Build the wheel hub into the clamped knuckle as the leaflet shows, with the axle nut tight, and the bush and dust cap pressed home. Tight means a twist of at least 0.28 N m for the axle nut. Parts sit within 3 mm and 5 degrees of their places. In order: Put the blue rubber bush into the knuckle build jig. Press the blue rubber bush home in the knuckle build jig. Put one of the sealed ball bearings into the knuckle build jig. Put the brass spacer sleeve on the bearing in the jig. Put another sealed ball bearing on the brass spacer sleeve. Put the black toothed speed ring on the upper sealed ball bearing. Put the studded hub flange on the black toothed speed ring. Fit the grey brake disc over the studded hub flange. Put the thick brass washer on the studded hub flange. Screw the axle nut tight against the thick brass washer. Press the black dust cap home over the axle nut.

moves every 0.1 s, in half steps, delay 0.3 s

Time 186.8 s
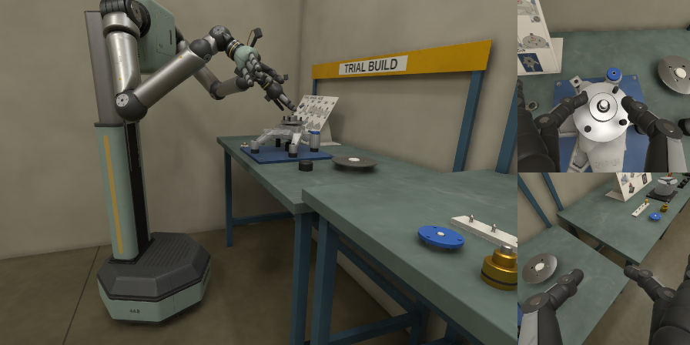C516 R513499483574553460452500412054t500463645i523602629m500535646r477602630e399521492 L540525604574567510514500401037t500530645i523398630m500474647r477398630e446508666

Lt500499500i500499500m500502500r500500499
Lt500499500
Lt500502501r500498498
Lr500498498 B502496503
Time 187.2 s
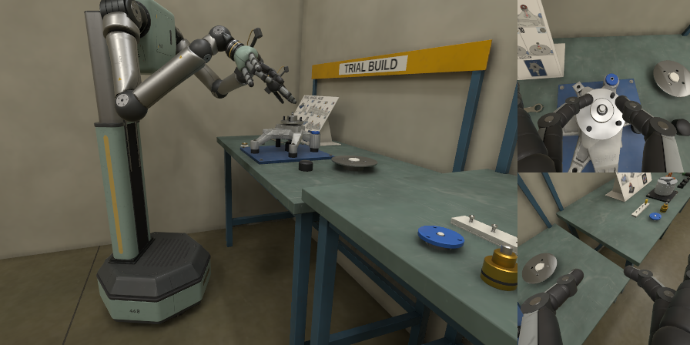C516 R513499483574553460452500412054t500463645i523602629m500535646r477602630e399521492 L540520604573567510514500401019t500521644i523398630m500484645r477398630e447508666

B506489509
Lr500496496 B511480516
Lr500497497 B515473522
Lr500497498 B519466528
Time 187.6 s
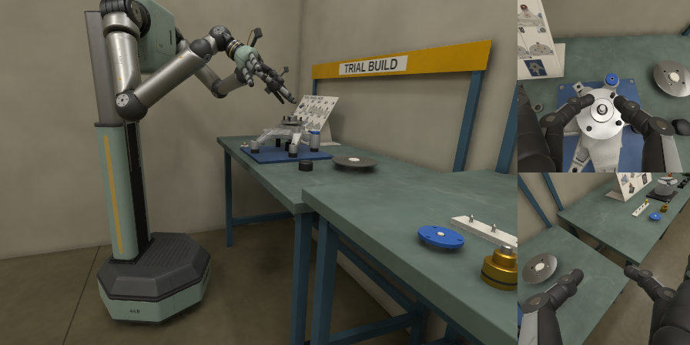C516 R514498484575553460453500412054t500463645i523602629m500535646r477602630e401521490 L540520605574567511515500401025t500523645i523399630m500480647r477401632e447508665

B523460533
Lr500496496 B526453538
Lr500498498 B529449542
B532446545
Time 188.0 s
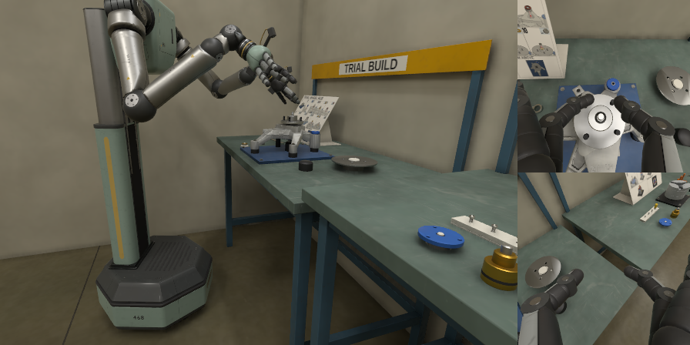C516 R529498482577553466459500409054t500463645i523602629m500535646r477602630e416520479 L546521604572567516522500402025t500523645i523399630m500479647r477400632e448508657

B534443548
B535440550
B535440550
B536439550
